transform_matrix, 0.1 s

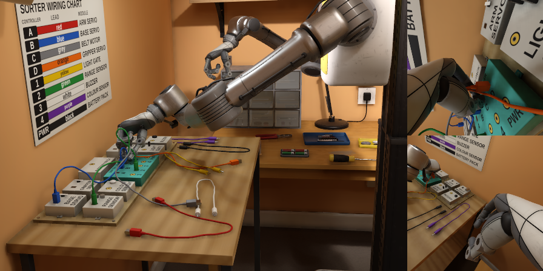R 497 -345 201, -12 32 -94, 94 34 0, 10, tips 17 32 122, 18 70 123, 6 47 80, -11 44 71. L 710 165 56, 8 70 -71, -100 6 -5, 0, tips 17 -40 134, 18 -62 136, 7 -49 69, -11 -46 62. Base. Camera 206 1549 545, 18 -94 -28, -98 -18 -4
right matrix: -0.322 0.939 -0.121 0.497 0.882 0.344 0.321 -0.345 0.343 -0.003 -0.939 0.201; gripper: 0.010; thumb: 0.017 0.032 0.122; index: 0.018 0.070 0.123; middle: 0.006 0.047 0.080; ring: -0.011 0.044 0.071
left matrix: -0.012 -0.997 0.076 0.710 -0.712 0.062 0.699 0.165 -0.702 -0.045 -0.711 0.056; gripper: 0.000; thumb: 0.017 -0.040 0.134; index: 0.018 -0.062 0.136; middle: 0.007 -0.049 0.069; ring: -0.011 -0.046 0.062
base: 0.000 0.000 0.000

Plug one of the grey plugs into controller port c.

right matrix: -0.322 0.939 -0.122 0.498 0.883 0.344 0.320 -0.345 0.343 -0.004 -0.939 0.201; index: 0.018 0.069 0.123; middle: 0.006 0.047 0.079
left matrix: -0.017 -0.997 0.074 0.711 -0.711 0.064 0.701 0.166 -0.703 -0.041 -0.710 0.049; gripper: 0.009; thumb: 0.016 -0.030 0.134; index: 0.016 -0.071 0.135; middle: 0.007 -0.047 0.079; ring: -0.010 -0.043 0.070
